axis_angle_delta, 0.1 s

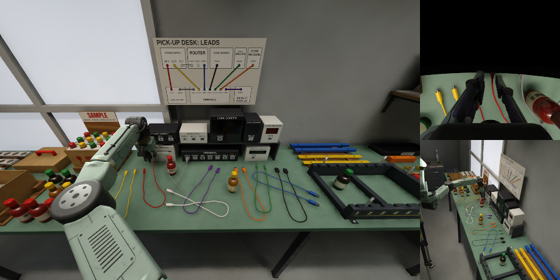R 853 325 63, 22 1 -97, 3 -100 0, 22. Base. Head 0 33. Camera 245 0 579, 84 0 -54, 0 -100 0

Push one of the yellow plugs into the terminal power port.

position: -2.2 3.3 0.9; rotation: 0.52 0.09 0.85 3.4; gripper: 2.0
base: 0.0 0.0 0.0
